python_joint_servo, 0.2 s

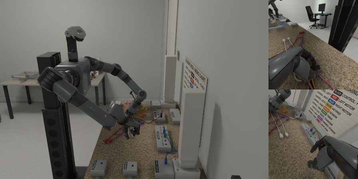R joints -14 114 -23 115 -28 16 118, 448 -334 146, -2 6 -100, 86 52 2, 15, tips 17 25 124, 25 68 125, 6 43 75, -13 40 66. L joints 52 56 -84 78 -59 77 104, 379 173 18, -49 22 -85, 27 96 9, 11, tips 16 -27 123, 25 -66 125, 6 -44 75, -13 -40 67. Torso joints 648. Base. Camera 497 -1399 808, -3 94 -34, 100 3 0
right.servo_j([-0.253, 1.996, -0.409, 2.010, -0.483, 0.287, 2.054])
right.gripper.move(0.015)
right.move_thumb(0.017, 0.025, 0.124)
right.move_index(0.025, 0.068, 0.125)
right.move_middle(0.006, 0.043, 0.075)
right.move_ring(-0.013, 0.040, 0.066)
left.servo_j([0.909, 0.984, -1.467, 1.364, -1.033, 1.337, 1.817])
left.gripper.move(0.011)
left.move_thumb(0.016, -0.027, 0.123)
left.move_index(0.025, -0.066, 0.125)
left.move_middle(0.006, -0.044, 0.075)
left.move_ring(-0.013, -0.040, 0.067)
torso.move(0.648)
base.move(0.000, 0.000, 0.000)

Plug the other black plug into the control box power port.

right.servo_j([-0.252, 1.997, -0.410, 2.010, -0.482, 0.287, 2.053])
right.gripper.move(0.014)
right.move_index(0.025, 0.069, 0.126)
right.move_middle(0.006, 0.044, 0.074)
left.servo_j([0.905, 0.983, -1.466, 1.361, -1.032, 1.331, 1.819])
left.move_ring(-0.013, -0.040, 0.066)
